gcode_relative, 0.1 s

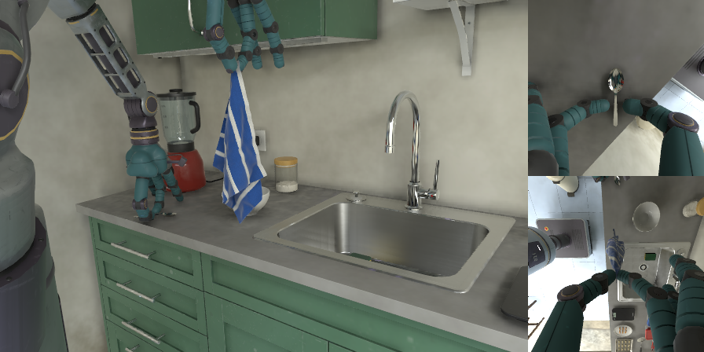R 703 59 1366, 1 0 -100, 100 -1 1, 0, tips 0 -14 232, 37 125 232, 0 12 236, -37 124 232. L 689 431 912, 0 0 -100, -84 -54 0, 25, tips 0 28 208, 37 -161 209, 0 -25 210, -37 -163 207. Camera -82 -665 1332, 75 62 -23, 63 -78 -4

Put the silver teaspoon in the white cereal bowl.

T2 G91 G1 X-0.1 Y0.1 Z1.7 A0.0 B0.0 C0.0 S25.2
